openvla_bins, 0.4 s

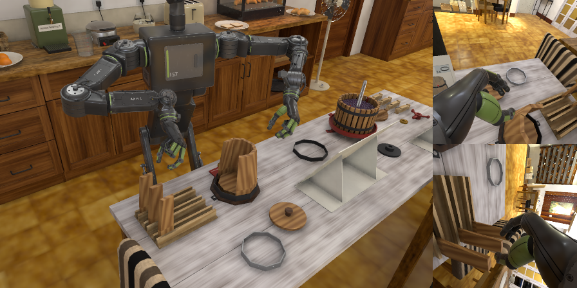R -174 64 1157, -46 88 -10, 85 41 -32, 34, tips 15 22 125, 23 71 125, 6 71 125, -10 40 66, -21 39 60. L 218 -50 1263, -66 74 13, -52 -58 63, 35, tips 15 -22 124, 24 -72 125, 6 -71 125, -10 -40 66, -21 -39 60. Base. Camera 1679, 4 -83 -55

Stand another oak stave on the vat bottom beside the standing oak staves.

96 137 120 126 175 154 89 128 128 128 128 128 128 128 128 128 128 128 128 128 128 128 128 128 128 128 128 128 91 128 128 128 128 128 128 128 128 128 128 128 128 128 128 128 128 128 128
